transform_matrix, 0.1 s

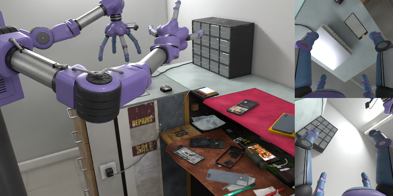R 700 -417 556, 89 45 6, 0 -14 99, 195, tips 0 -110 179, 109 0 179, 0 109 179, -109 0 179. L 737 -24 401, 0 0 -100, -46 -89 0, 195, tips 0 110 179, 110 0 179, 0 -110 179, -110 0 179. Camera -312 -1101 763, 70 60 -39, 63 -77 -8
right matrix: -0.450 0.002 0.893 0.700 0.884 -0.138 0.446 -0.417 0.124 0.990 0.060 0.556; gripper: 0.195; thumb: 0.000 -0.110 0.179; index: 0.109 0.000 0.179; middle: 0.000 0.109 0.179; ring: -0.109 0.000 0.179
left matrix: 0.888 -0.461 0.000 0.737 -0.461 -0.888 0.001 -0.024 0.000 -0.001 -1.000 0.401; gripper: 0.195; thumb: 0.000 0.110 0.179; index: 0.110 0.000 0.179; middle: 0.000 -0.110 0.179; ring: -0.110 0.000 0.179

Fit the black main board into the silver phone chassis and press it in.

right matrix: -0.317 -0.036 0.948 0.717 0.903 -0.318 0.290 -0.443 0.291 0.948 0.133 0.557
left matrix: 0.888 -0.461 0.000 0.737 -0.461 -0.888 0.000 -0.024 0.000 0.000 -1.000 0.401
